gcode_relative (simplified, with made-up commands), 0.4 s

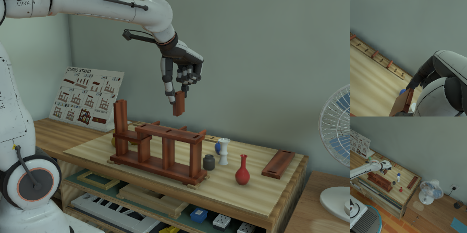R 558 -86 261, 9 0 -100, 100 -1 9, 30, tips 22 31 176, 21 102 178, 9 64 89, -15 60 80, -31 59 73. Base. Camera -297 -606 475, 82 51 -28, 53 -85 0

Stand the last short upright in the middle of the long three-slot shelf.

G91 G1 X-63.3 Y-5.0 Z-8.8 A0.0 B0.0 C0.0 S15.1
